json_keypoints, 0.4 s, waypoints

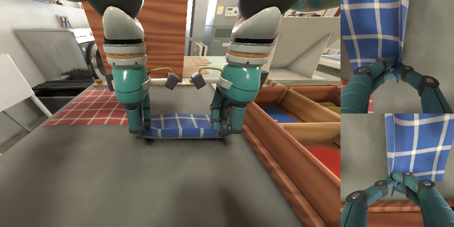R 390 -121 43, -2 0 -100, 100 2 -2, 0, tips 0 -12 144, 12 -1 146, -12 3 144. L 385 68 42, -2 1 -100, -100 -2 2, 0, tips 0 4 146, 12 -8 147, -12 -9 144. Base. Head 0 38. Camera 194 0 239, 79 0 -62, 0 -100 0
{"right": {"points": [392.7, -121.3, 162.8, 380.3, -121.6, 43.0, 400.3, -121.3, 42.6], "thumb": [0.0, -12.3, 143.5], "index": [11.5, -1.4, 145.6], "middle": [-11.5, 2.7, 143.5]}, "left": {"points": [387.9, 67.3, 162.4, 375.0, 67.9, 42.7, 395.0, 68.3, 42.2], "thumb": [0.0, 4.2, 146.3], "index": [11.5, -7.9, 147.5], "middle": [-11.5, -9.5, 144.1]}, "base": [0.0, 0.0, 0.000], "head": [0.000, 0.664]}

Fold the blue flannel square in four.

{"right": {"points": [370.4, -121.2, 147.4, 356.3, -121.7, 27.8, 376.3, -121.3, 27.1], "thumb": [0.0, -0.6, 138.4], "index": [11.5, -12.8, 139.8], "middle": [-11.5, -3.1, 140.6]}, "left": {"points": [365.6, 67.3, 147.1, 351.2, 66.8, 27.5, 371.1, 67.3, 26.8], "thumb": [0.0, -15.1, 135.6], "index": [11.5, 9.3, 139.5], "middle": [-11.5, -3.8, 141.8]}, "base": [-0.6, -0.1, 0.000]}
